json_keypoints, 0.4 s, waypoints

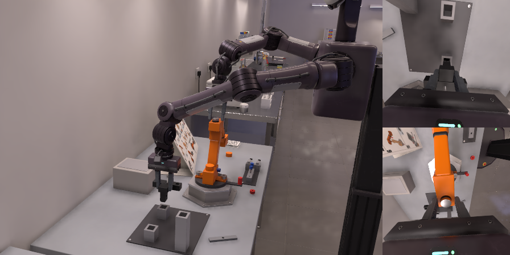R 507 100 1141, -2 25 -97, -100 -9 0, 42. L 606 385 932, 1 -5 -100, 100 9 0, 35. Base. Camera 98 1473 1525, 34 -90 -29, -93 -36 4
{"right": {"points": [509.6, 69.1, 1256.6, 537.5, 102.4, 1140.6, 476.3, 96.8, 1140.5]}, "left": {"points": [604.6, 391.8, 1051.4, 633.1, 387.9, 931.7, 578.1, 382.8, 931.5]}, "base": [0.0, 0.0, 0.000]}

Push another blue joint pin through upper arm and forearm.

{"right": {"points": [491.6, 47.0, 1287.3, 521.1, 82.5, 1171.9, 456.8, 76.6, 1171.7]}, "left": {"points": [604.9, 392.1, 1051.5, 615.8, 386.5, 931.7, 595.9, 384.7, 931.6]}}
